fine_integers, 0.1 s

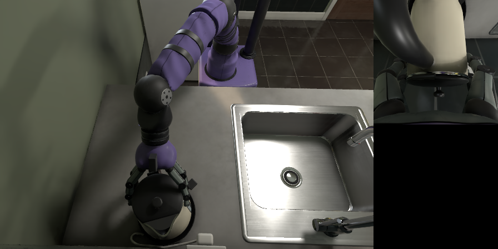R 749 -223 189, 62 1 -79, -1 100 0, 109, tips 19 -59 148, 18 65 148, -18 67 147, -18 -61 147. Camera 859 -150 724, -50 -1 -86, -3 100 0
74935,-22273,18893,-185,24754,65,10851,1914,-5940,14814,1842,6511,14794,-1842,6692,14750,-1842,-6120,14723

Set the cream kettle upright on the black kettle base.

74742,-22098,18752,-191,24738,69,9385,1844,-2359,14645,2042,708,14396,-1642,2193,15048,-1642,-122,13819
